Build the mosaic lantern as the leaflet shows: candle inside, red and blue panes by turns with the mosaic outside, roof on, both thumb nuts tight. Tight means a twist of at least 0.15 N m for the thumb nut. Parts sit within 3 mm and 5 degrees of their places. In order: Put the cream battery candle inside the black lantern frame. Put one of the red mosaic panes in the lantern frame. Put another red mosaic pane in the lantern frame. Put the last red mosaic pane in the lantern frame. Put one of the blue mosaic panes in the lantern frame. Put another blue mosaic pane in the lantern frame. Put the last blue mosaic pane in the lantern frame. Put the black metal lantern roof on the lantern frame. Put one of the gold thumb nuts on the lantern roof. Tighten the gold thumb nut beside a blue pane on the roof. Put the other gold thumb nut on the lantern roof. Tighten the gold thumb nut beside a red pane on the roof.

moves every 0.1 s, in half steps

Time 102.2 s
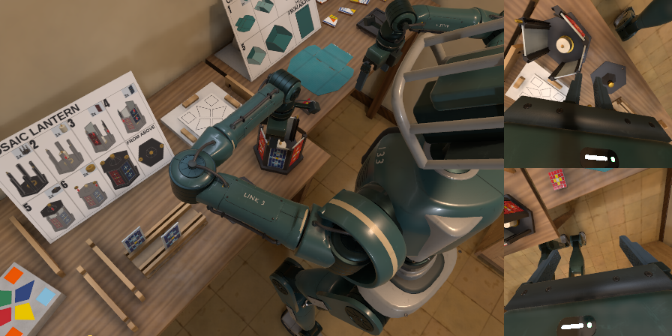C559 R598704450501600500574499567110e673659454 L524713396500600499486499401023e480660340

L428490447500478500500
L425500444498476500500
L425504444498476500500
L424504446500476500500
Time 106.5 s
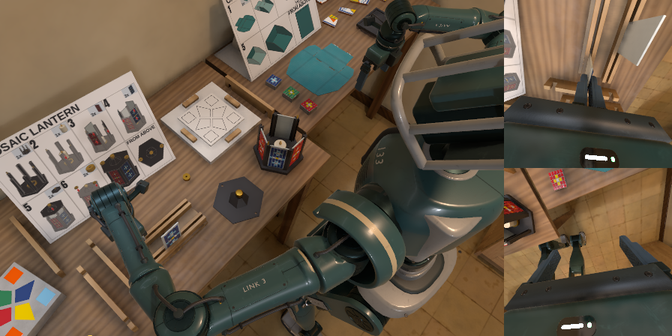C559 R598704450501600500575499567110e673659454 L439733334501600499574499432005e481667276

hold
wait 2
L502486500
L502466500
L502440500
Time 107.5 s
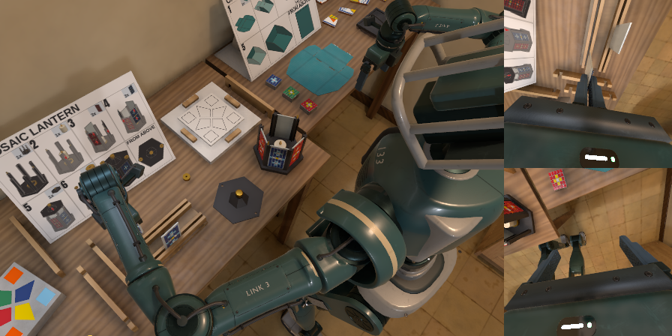C559 R598704450501600500574499567110e673659454 L439713334501600499574498432005e482663275

L508428512
L524446520500492500500e498482508
L542466532498488500500
L553480545498486500500
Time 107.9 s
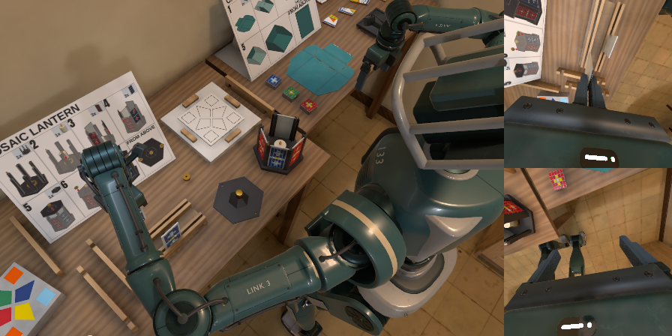C559 R598704450501600500575499567110e673659454 L445700339501600499577498437005e481660277

L560490553500484500500
L562490551500482500500
L563486549500482500500
L562486551500482500500
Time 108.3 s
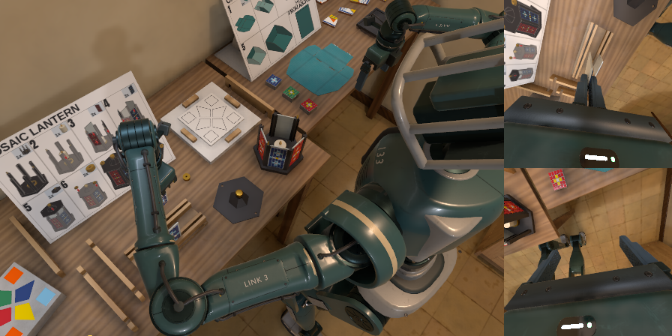C559 R598704450501600500575499567110e673659454 L459697350501600498585499447005e479659282

L562488551500484500500
L562490551500484498500e489484539
L562490551498482498500
L564490551498482500500
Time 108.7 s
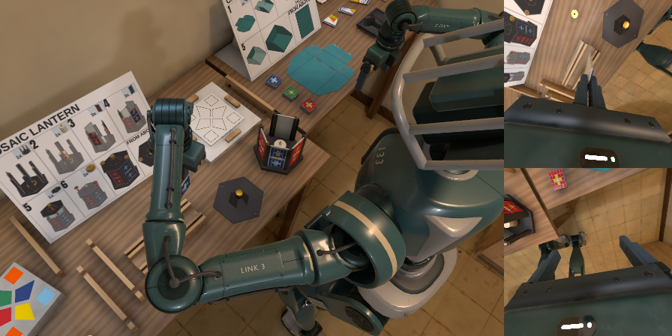C559 R598704450501600500574499567110e673659454 L473695361501600498591498459005e476656290

L566492552500482500500
L566496552500482500500
L564500551498484500500
L564502551498484500500e496486563
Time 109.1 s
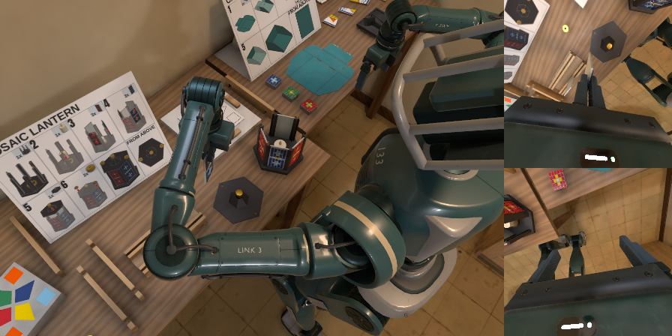C559 R598704450501600500575499567110e673659454 L488694373501600497596498472005e475654303

L565500550498482500500e500482564
L564500551498482502500
L562502553498482502500
L562502551498482500500
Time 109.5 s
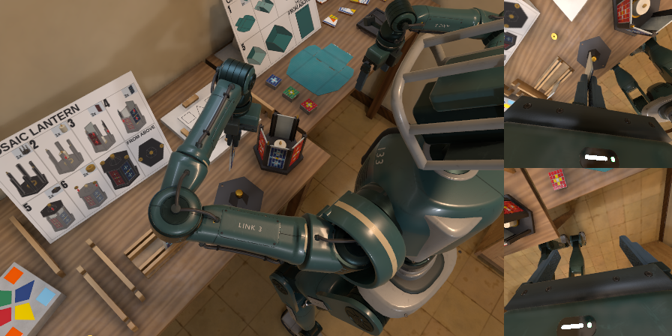C559 R598704450501600500575499567110e673659454 L503695385501600495599499485005e475651319

L565498550500482500500
L565496550500484500500
L564498553498484500500e524482573
L563500555498482500500
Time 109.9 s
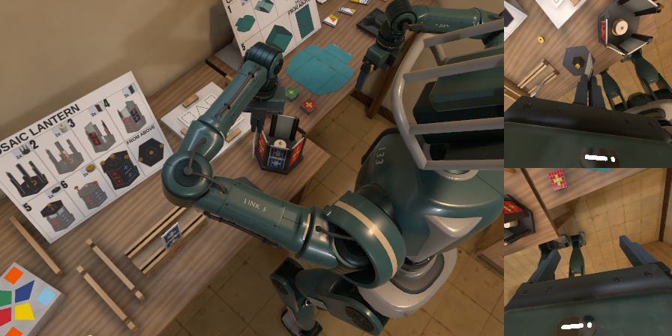C559 R598704450501600500575499567110e673659454 L518694396501600493600499498005e480648335

L561500555498482500500
L562498553498484500500
L563498549498484500500
L565498550500482498500
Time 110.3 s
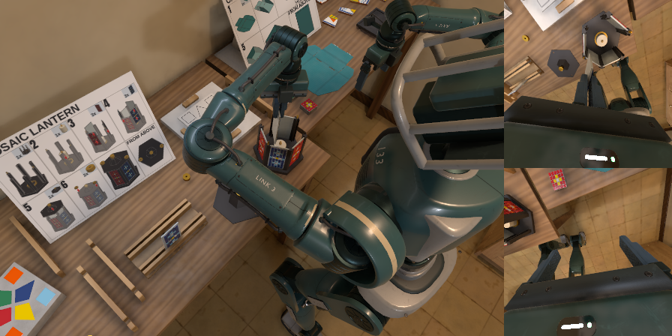C559 R598704450501600500575499567110e673659454 L532694408502600491599499512005e488646350

L565500550500482498500e544490557
L564502551498482500500
L562504551498484500500
L554514543500486500500
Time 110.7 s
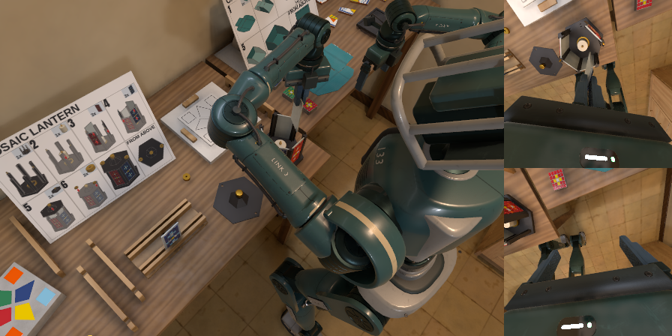C559 R598704450501600500575499567110e673659454 L547694419504599490597498525005e499645364

L542526530500490500500
L523530516500494500500
L507528506
L500518500
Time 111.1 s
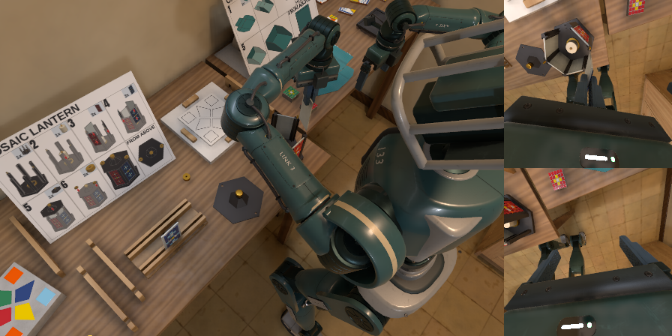C559 R598704450501600500574499567110e673659454 L552701424504599491595499531005e504649368

hold
hold
hold
L498502500
L496506499
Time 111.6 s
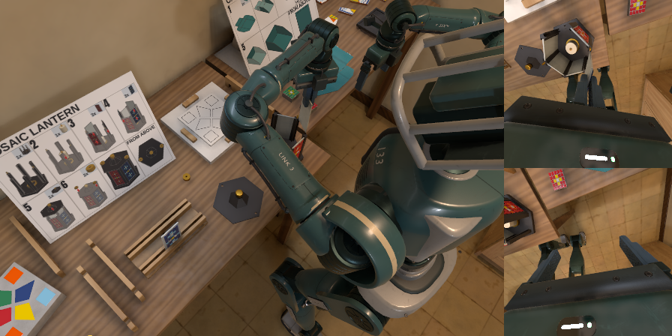C559 R598704450501600500575499567110e673659454 L552702423504599491595499530005e504649368

hold
hold
L500500500
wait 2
L500500502
L500502502
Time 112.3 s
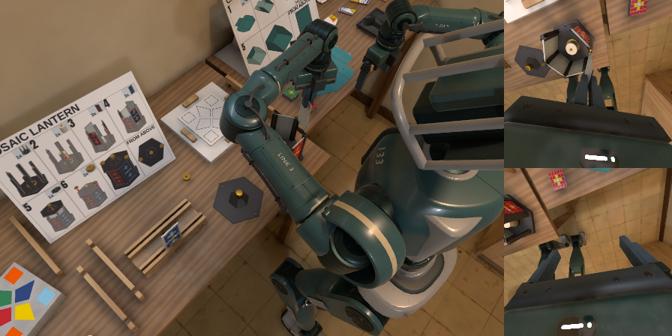C559 R598704450501600500575499567110e673659454 L552702424504599491595499530005e503650368

L500506500
L500506500
L500504502
L499502504
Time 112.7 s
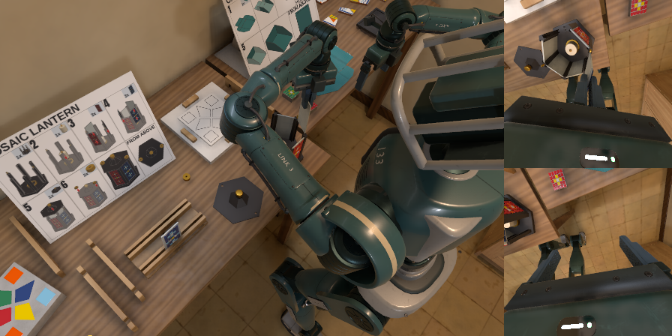C559 R598704450501600500575499567110e673659454 L552704424504599491595499530005e504650368

L497502503
hold
L500502500504500501500
L502504498508500502500
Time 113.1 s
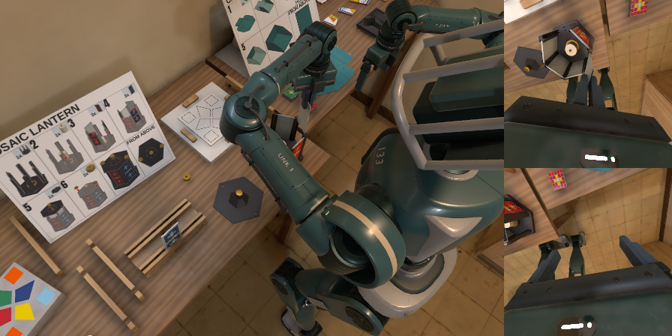C559 R598704450501600500575499567110e673659454 L552704424504600492595498530005e503650368

L503506495510500502500
L503506495510500502500
L503504495508500502500e492488490
L501504494508500502500e492488490
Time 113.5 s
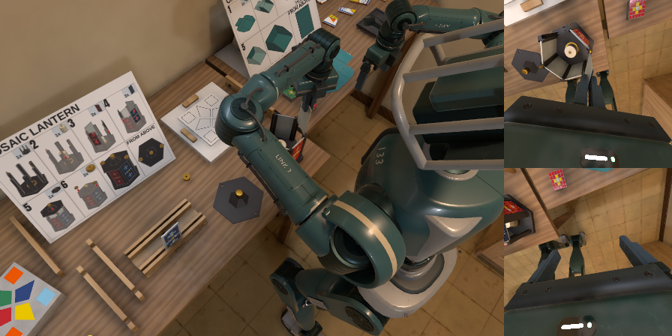C559 R598704450501600500574499567110e673659454 L552705422502600498595498530005e501649367

L501506494508500502500e492498492
L501510496
L500512500
L500512500
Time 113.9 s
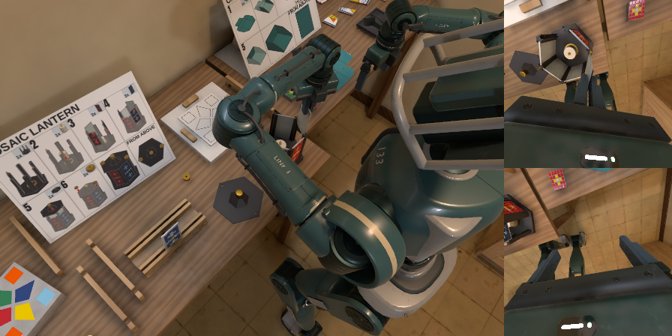C559 R598704450501600500575499567110e673659454 L552708422502600501595498530005e500650365

L500512500
L500512500
L500512500
L500510498
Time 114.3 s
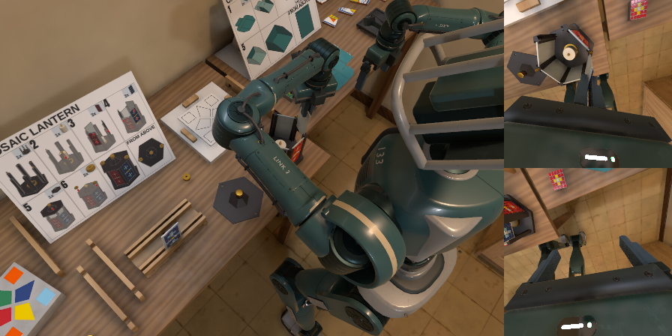C559 R598704450501600500575499567110e673659454 L552710422502600501595498530005e500651366

L500510498
L500512500
L500512500
L500510500
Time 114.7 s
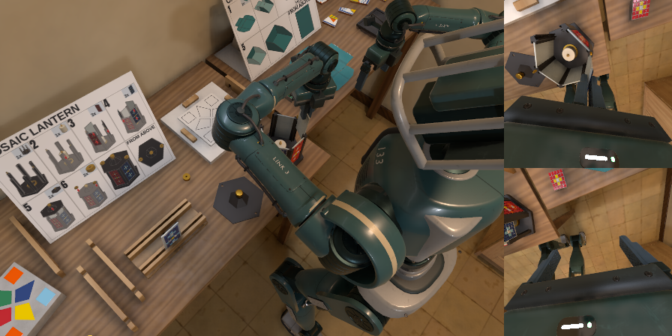C559 R598704450501600500575499567110e673659454 L552713422502600501595498530005e500653366

L500510500
L500510500
L500510500
L502510500
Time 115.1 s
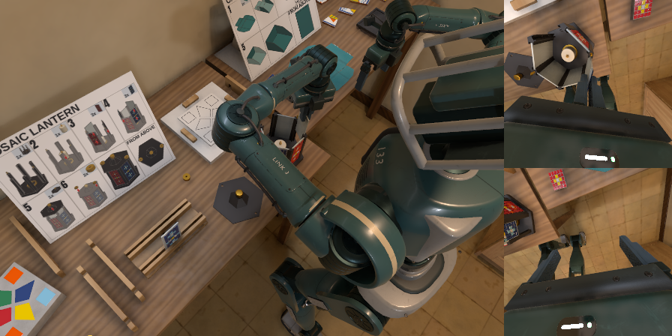C559 R598704450501600500575499567110e673659454 L552715422502600501595498530005e500654366

L502510500
L502510500
L500510502
L500510502
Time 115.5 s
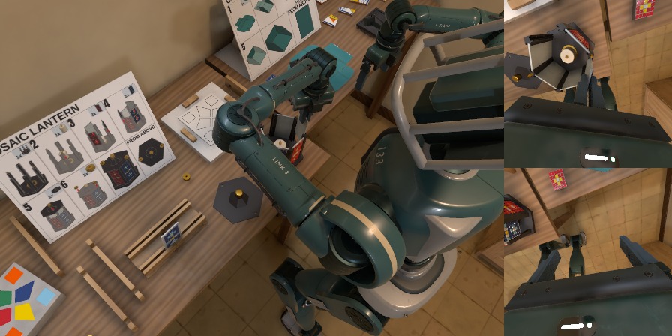C559 R598704450501600500575499567110e673659454 L552718422502600500595498530005e500655366

L500510502
L500512500
L500512500
L500510500
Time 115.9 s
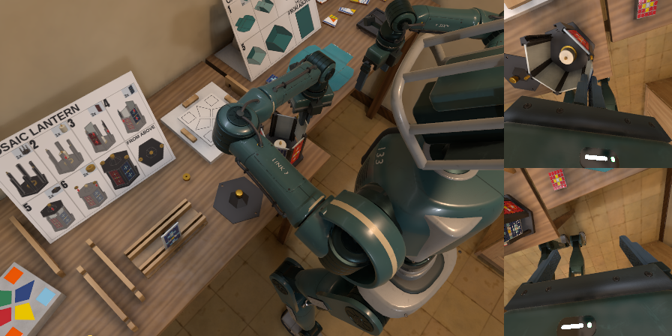C559 R598704450501600500575499567110e673659454 L552720422502600500595498530005e500657367

L500510502
L500510502
L500510502
L500510502
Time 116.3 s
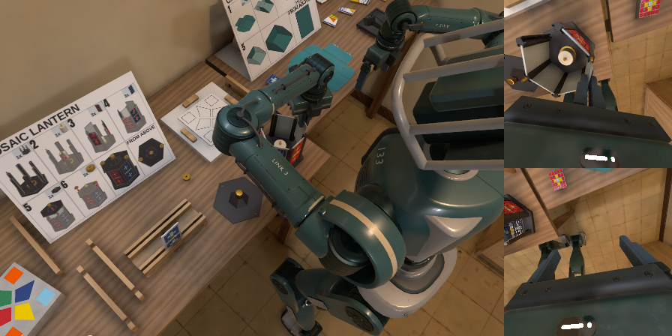C559 R598704450501600500575499567110e673659454 L552722422502600500595498530005e500658367

L500510502
L500512502
L500512502
L500512500
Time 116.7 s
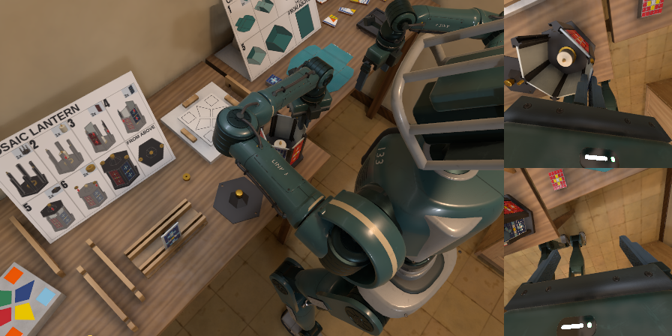C559 R598704450501600500575499567110e673659454 L552725422502600500595498530005e500659367

L500510500
L498510500
L498512500
L500510498
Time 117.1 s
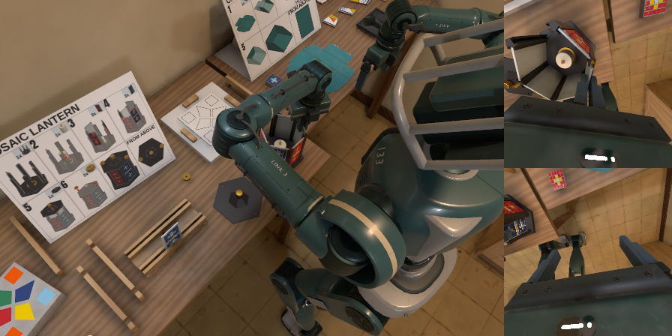C559 R598704450501600500575499567110e673659454 L552728422502600501595498530005e500661367

L500510498e503494503
L500510500e503496503
L500510500
L500512500
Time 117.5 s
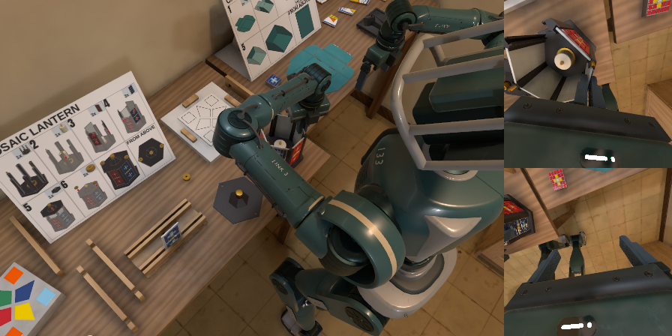C559 R598704450501600500575499567110e673660454 L552730421502600501595498530005e500661367

L500512502
L500512502
L500510500
L500500500
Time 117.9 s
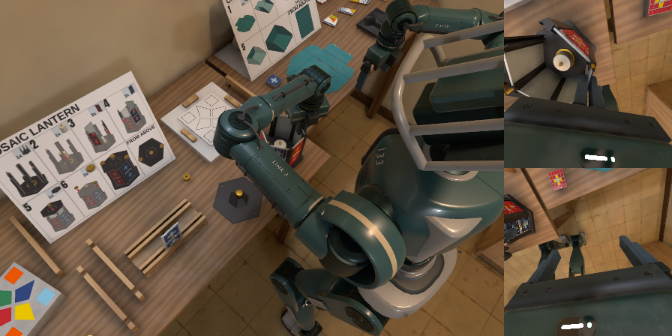C559 R598704450501600500575499567110e673659454 L552731422502600501595498530005e500662367

hold
hold
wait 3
L500500500500500500515
hold
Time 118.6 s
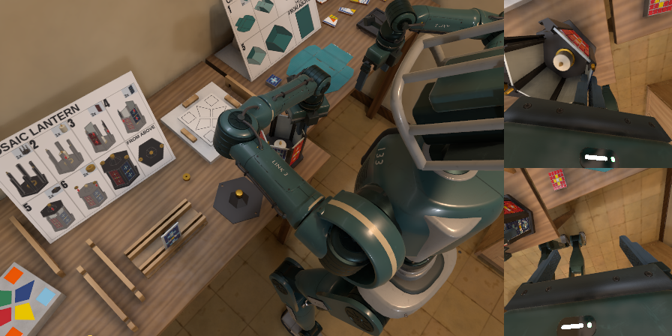C559 R598704450501600500575499567110e673659454 L552731422502600501595498530007e500662367

hold
hold
hold
hold
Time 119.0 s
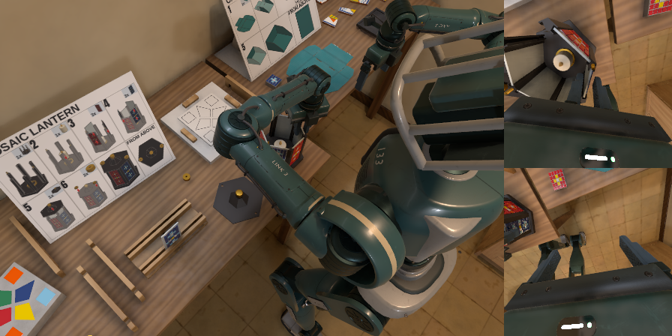C559 R598704450501600500575499567110e673659454 L552731422502600501595498530020e500662367

L502484500
L502466502
L500442500500498500503
L497428495500496500500
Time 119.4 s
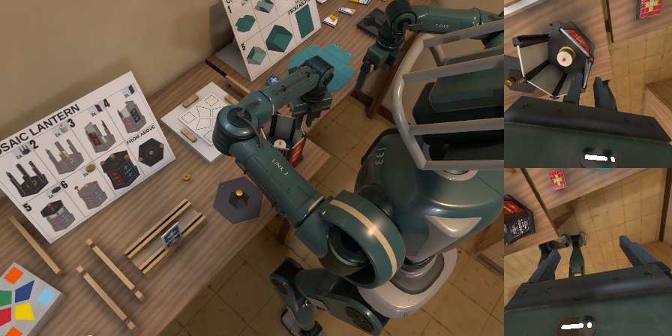C559 R598704450501600500575499567110e673659454 L552722422502600501595498531023e500658367

L483438484500490500500
L468462470500480500500
L456484459500470500500e465480457
L451496454498466500500
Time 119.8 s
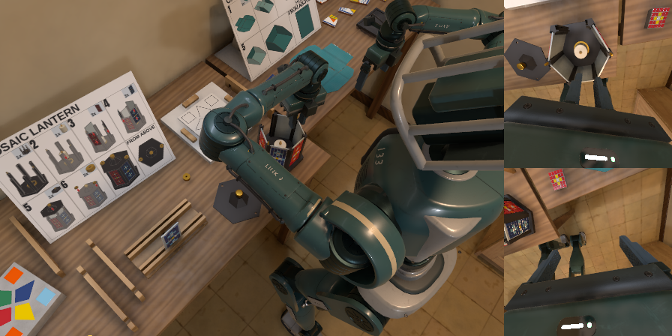C559 R598704450501600500574499567110e673660454 L546714416502600501590498544023e494653360

L447502453498464500500
L445502453500464500500
L445500453500464500500
L447500453500464500500
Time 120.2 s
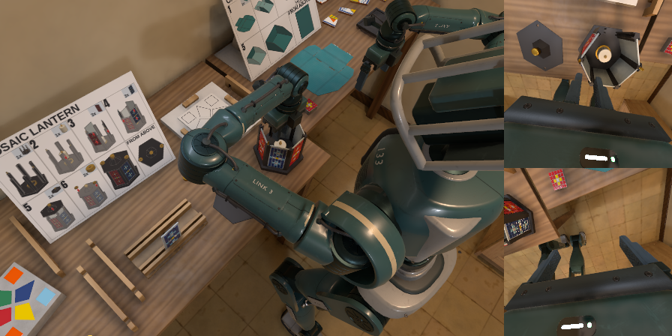C559 R598704450501600500575499567110e673660454 L532714405502600502571498570023e485652347

L448500451500466500500
L448498447498466500500e474490433
L448498447498464500500
L448500449500464502500
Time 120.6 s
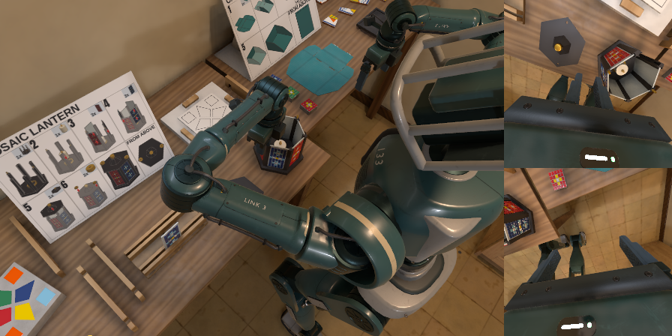C559 R598704450501600500575499567110e673660454 L521714396501600502553497585023e478651332

L448502449500464502500
L449504452498464500500
L448502451498464500500
L448500449500466500500
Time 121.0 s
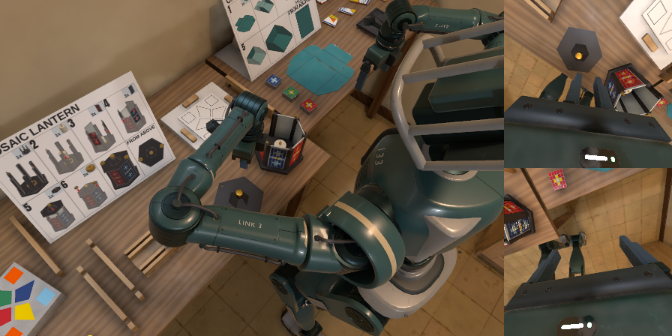C559 R598704450501600500575499567110e673660454 L507715384500600502524498597023e475653316

L448500449500466500500
L450500450500464500500e501504431
L450498450500464500500e505502431
L450498450498464500500e508504438
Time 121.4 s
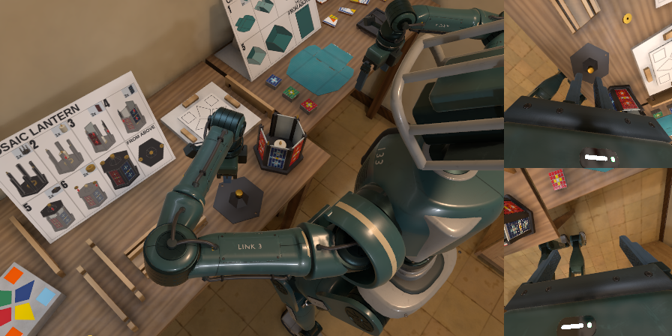C559 R598704450501600500575499567110e673659454 L495714373500600502496498600023e475654300

L448500451498464500500
L445500455500464502500
L447500453500466502500
L450500450500466500500
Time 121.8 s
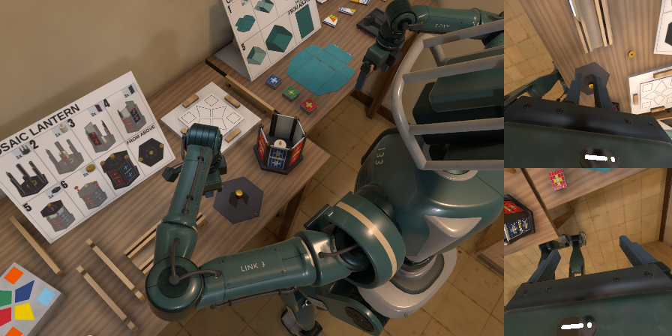C559 R598704450501600500575499567110e673659454 L483714363499600502470498595023e477657287

L448500449500464500500
L446502451498464500500
L445502453498464500500
L447500453500464502500
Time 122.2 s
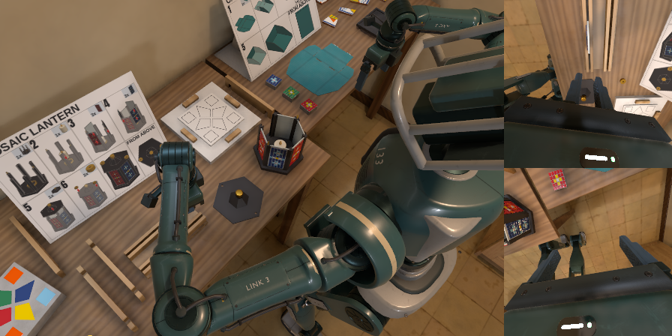C559 R598704450501600500575499567110e673659454 L470715352499600502444498583023e481660277

L450502450500466502500
L452510450500468500500
L463528463500474500500
L477544476500484500500
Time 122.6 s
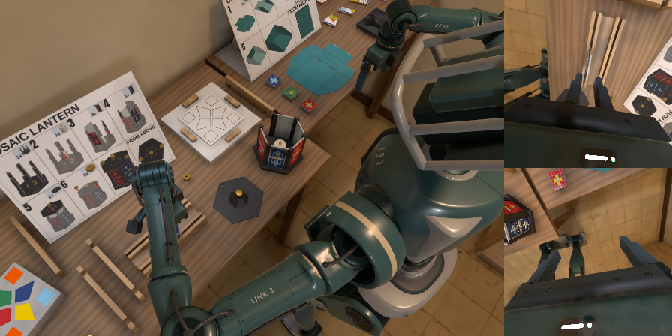C559 R598704450501600500575499567110e673659454 L460719343499600502428498569023e484662270

L489546487
L495538495500498502500
L498520498
L500506500500500500500
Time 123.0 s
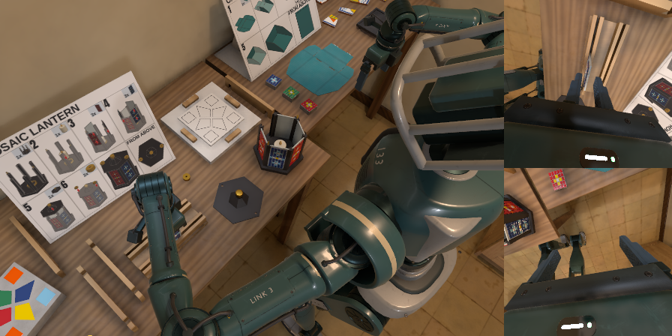C559 R598704450501600500575499567110e673659454 L459726342499600501426498567023e485663269

hold
hold
L502506502
L503516505500500500497
L505528505
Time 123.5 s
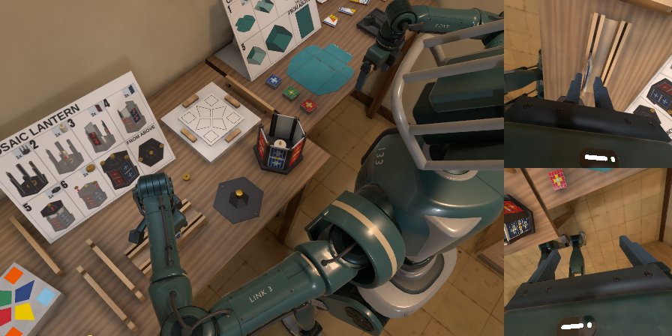C559 R598704450501600500575499567110e673659454 L459727342499600501426498568023e484664269

L505534505
L503530503
L500520502500500500496
L500510502
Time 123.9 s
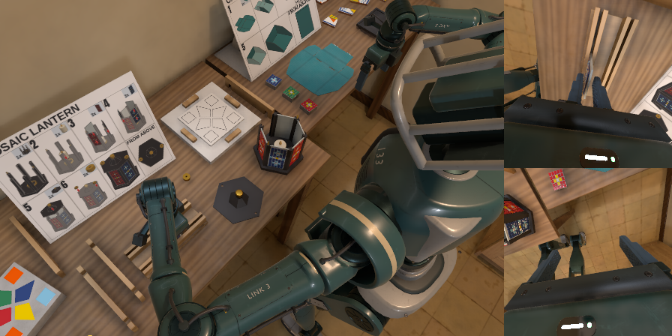C559 R598704450501600500574499567110e673659454 L460734343499600501426498567018e484664271

hold
hold
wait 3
L500500500500500500482
hold
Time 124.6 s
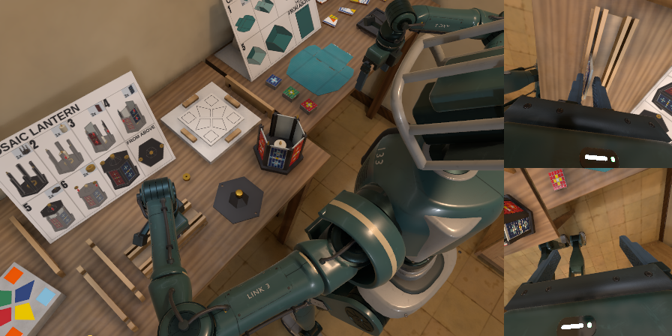C559 R598704450501600500575499567110e673659454 L460734343499600501426498567014e484664271

hold
hold
hold
hold
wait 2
